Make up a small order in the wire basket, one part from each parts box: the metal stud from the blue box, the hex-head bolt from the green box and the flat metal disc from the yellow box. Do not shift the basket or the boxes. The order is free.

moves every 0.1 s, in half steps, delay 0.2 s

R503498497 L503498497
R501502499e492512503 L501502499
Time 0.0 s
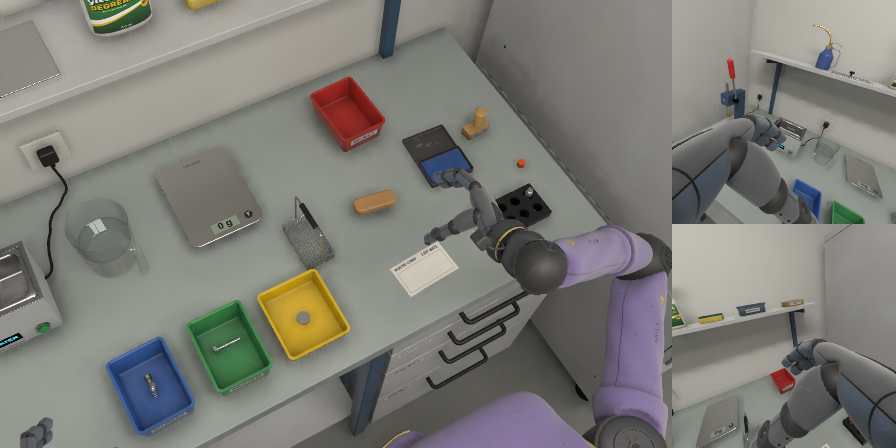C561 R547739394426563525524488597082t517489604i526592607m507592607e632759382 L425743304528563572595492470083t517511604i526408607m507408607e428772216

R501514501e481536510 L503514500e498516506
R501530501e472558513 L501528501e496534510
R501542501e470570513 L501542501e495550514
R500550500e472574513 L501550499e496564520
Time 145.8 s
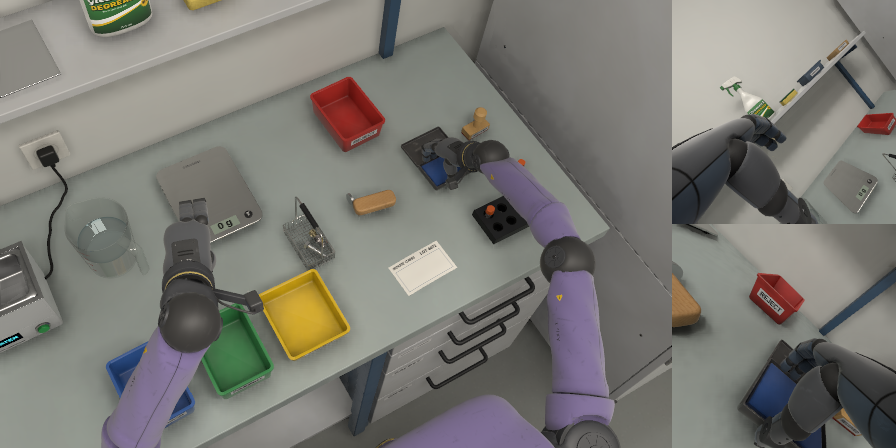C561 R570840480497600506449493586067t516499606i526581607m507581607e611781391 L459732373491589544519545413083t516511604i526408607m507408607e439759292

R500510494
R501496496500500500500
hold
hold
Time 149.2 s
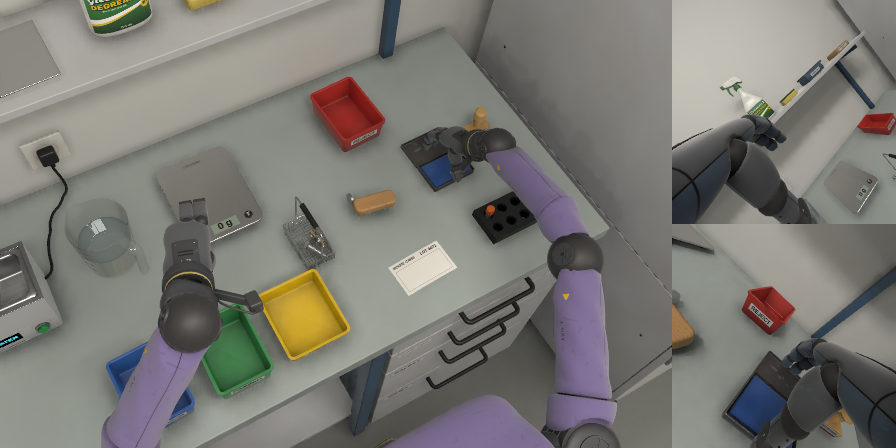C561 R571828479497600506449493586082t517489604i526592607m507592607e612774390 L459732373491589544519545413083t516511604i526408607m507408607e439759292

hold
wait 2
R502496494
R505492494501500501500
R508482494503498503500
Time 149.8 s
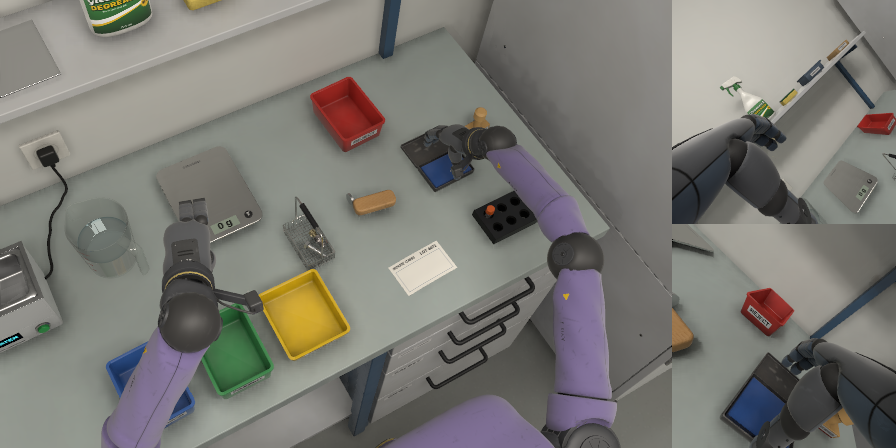C561 R571827480497600506449493586082t517489604i526592607m507592607e612774390 L459732373491589544519545413083t516511604i526408607m507408607e439760292

R512472495506496505500
R517464493509494508500e521482492
R524460491508494509500e525480490
R526454488509496511500e533476487
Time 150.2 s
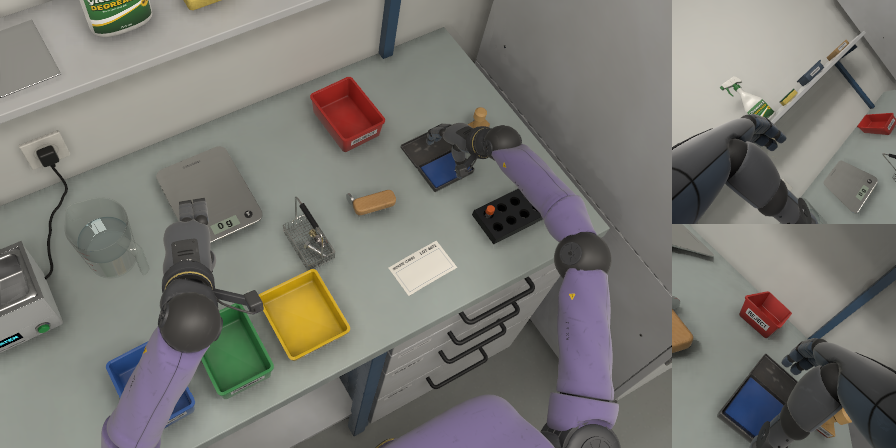C561 R572824479494600508448490585082t517489604i526592607m507592607e615772389 L459732373491589544519545413083t516511604i526408607m507408607e439760292

R532452485512496513500e544474483
R537448482512496516500e551474476
R543456479512498516500e551476476
R541454475514498518500e556476470
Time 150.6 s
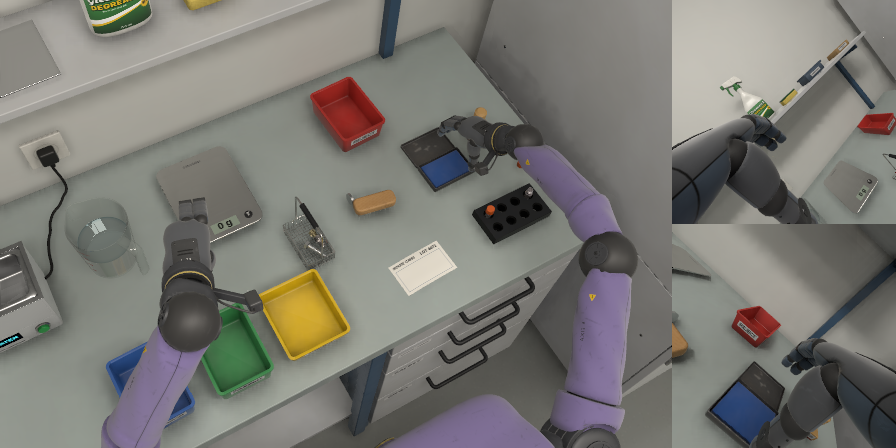C561 R578814478485598516446479581082t517489604i526592607m507592607e624765385 L459732373491589544519545413083t516511604i526408607m507408607e439759292

R543460469513500519500e562484466
R545466465510504522500e563490465
R542474462510506522500e562494464
R536482460509506524500e560502462
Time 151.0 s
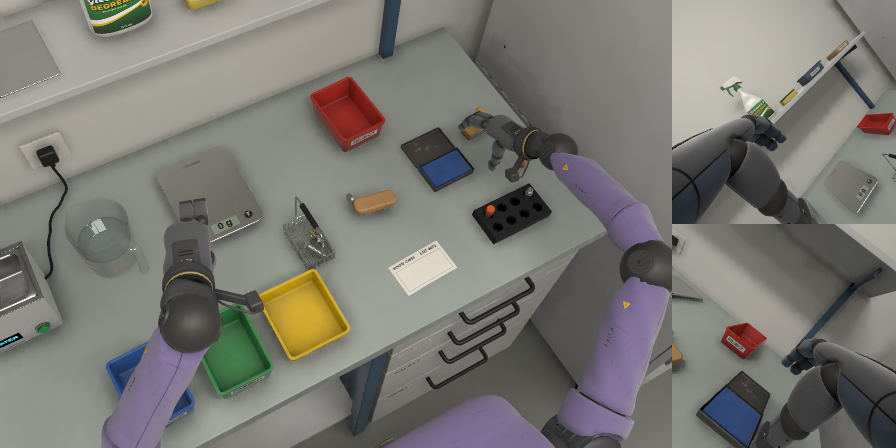C561 R587806473472593525449464578082t517489604i526592607m507592607e638759378 L459732373491589544519545413083t516511604i526408607m507408607e439759292

R528490456507506522500e556508464
R523498453503508521500
R513502452500508518500
R506508451498506517500
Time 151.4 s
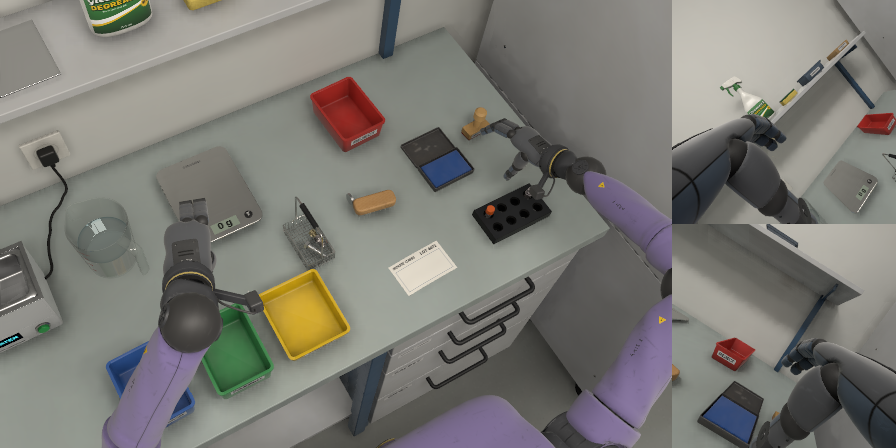C561 R594802465458585532460451578082t517489604i526592607m507592607e652759368 L459732373491589544519545413083t516511604i526408607m507408607e439760292

R497510452497504516500
R491512452495502514500
R487512454494502513500
R486512458494500510500
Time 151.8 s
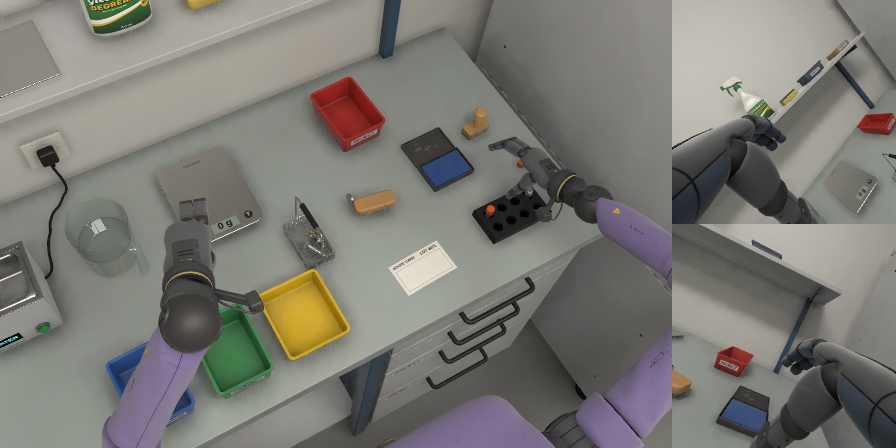C561 R596804455449579534471447580082t517489604i526592607m507592607e663764361 L459732373491589544519545413083t516511604i526408607m507408607e439760292

R484510464495500509500e517526493
R487508470496500507500
R488506474496498504500
R492502482
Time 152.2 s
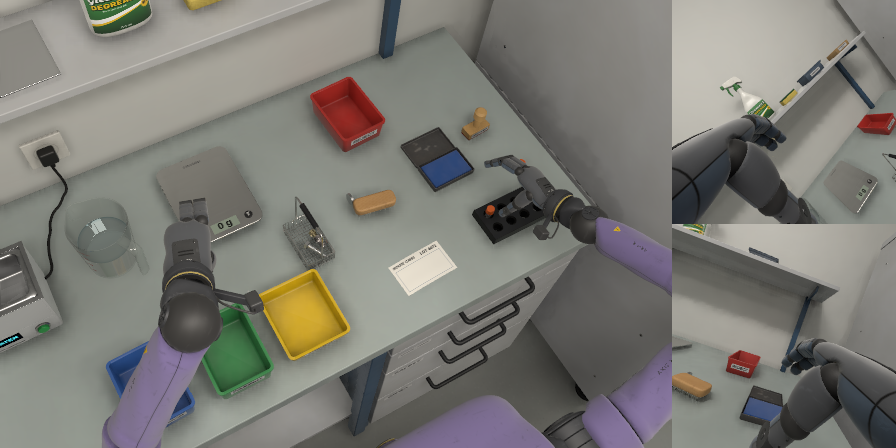C561 R592807447442575531477448582082t517489604i526592607m507592607e668769358 L459732373491589544519545413083t516511604i526408607m507408607e439760292

hold
hold
hold
hold
